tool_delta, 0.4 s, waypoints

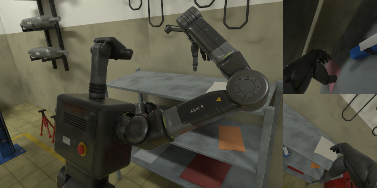R 237 181 817, 11 98 14, 62 -17 77, 96, tips 15 -12 123, 21 106 124, 4 106 125, -13 107 122, -28 104 102. L 17 613 1241, -4 82 56, -69 39 -61, 56, tips 16 -11 124, 21 -83 126, 4 -82 125, -12 -83 122, -27 -85 110. Camera 1289, -3 34 94, 100 9 0

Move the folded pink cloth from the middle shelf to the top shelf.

R500500500 L392508572465470468499t500500500i499500500m500500500r500499500
